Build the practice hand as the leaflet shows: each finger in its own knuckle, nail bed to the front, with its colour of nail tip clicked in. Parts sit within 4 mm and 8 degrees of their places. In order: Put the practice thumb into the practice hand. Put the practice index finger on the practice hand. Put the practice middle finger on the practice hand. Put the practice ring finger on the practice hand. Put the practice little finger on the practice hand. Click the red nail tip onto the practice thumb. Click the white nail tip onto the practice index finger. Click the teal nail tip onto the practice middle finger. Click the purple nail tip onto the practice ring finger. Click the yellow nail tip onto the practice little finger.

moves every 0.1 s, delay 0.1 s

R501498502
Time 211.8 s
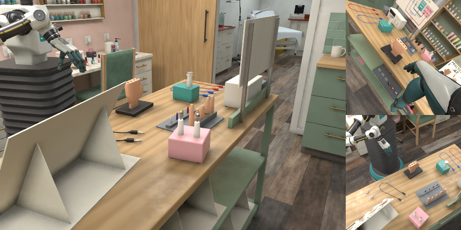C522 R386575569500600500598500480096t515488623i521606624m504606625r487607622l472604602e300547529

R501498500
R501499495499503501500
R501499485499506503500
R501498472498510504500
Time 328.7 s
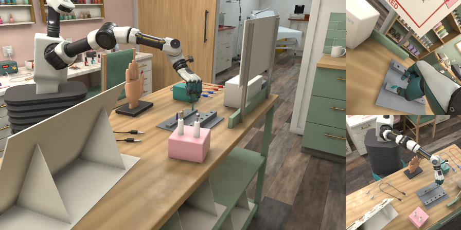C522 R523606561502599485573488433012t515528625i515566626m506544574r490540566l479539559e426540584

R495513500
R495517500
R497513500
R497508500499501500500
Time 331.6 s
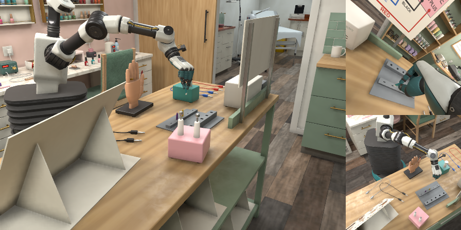C522 R513591563503599484574487434000t515539624i517552625m506544564r490541557l479541552e417528578

R457460509500498501500
R454461510i504478489r500502499
R452462510500498501500
R452464510
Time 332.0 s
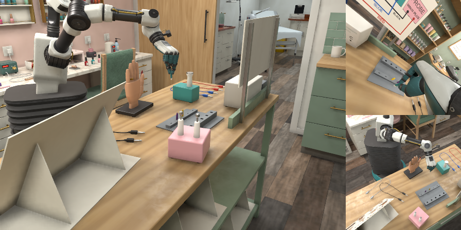C522 R495575566504599484575487436000t515539624i517551625m506545563r490543556l478542551e400518568

R452467511500498501500
R452469512500498501500
R452472512500498501500
R451474511500498501500t504522491
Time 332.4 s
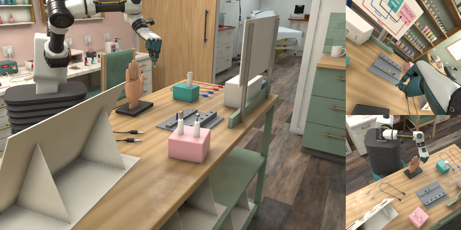C522 R476562570504599484577487438000t515539624i517551625m506545563r490543556l478542551e384515560

R453479510500498501500
R457482509500498501500
R464488508
R472494507501499501500
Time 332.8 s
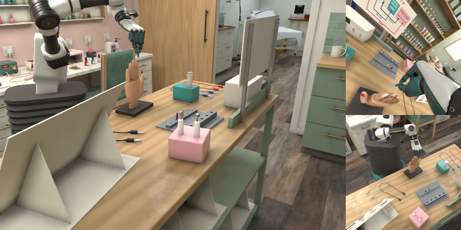C522 R459554574505599484579486440000t515539624i517551625m506545563r490543556l478542551e371516553

R482498505501499501500
R492499503
hold
hold
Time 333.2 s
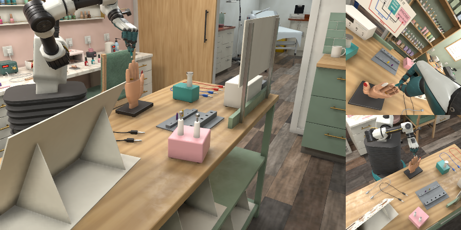C522 R453554575505599485580488441000t515539624i517551625m506545563r490543556l478542551e367518550

R499498501t505522490i504479490
hold
R499501501499501500500
R499504502
